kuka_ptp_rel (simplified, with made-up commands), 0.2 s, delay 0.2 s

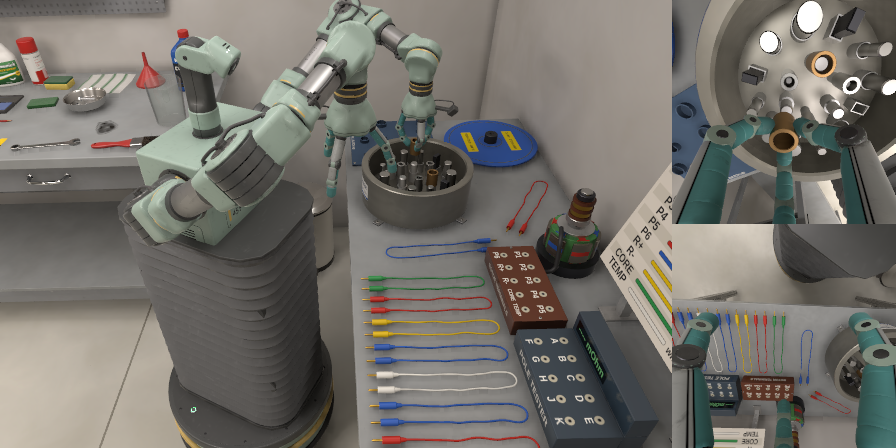R joints 127 12 -79 87 -105 137 122, 383 -8 1163, 0 0 -100, 0 100 0, 142, tips 0 -82 147, 71 41 147, -71 41 147. L joints -15 123 18 111 -89 96 -60, 378 414 999, -1 0 -100, 51 -86 -1, 24, tips 0 20 145, 17 -10 146, -18 -10 145. Torso joints 254. Base. Camera 754 -776 1707, -37 69 -63, 89 45 -2

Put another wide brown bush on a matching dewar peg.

L: PTP_REL {A1 -0.25, A2 0.01, A3 0.00, A4 0.08, A5 -0.01, A6 -0.34, A7 0.25}
L: GRIP(8.7)
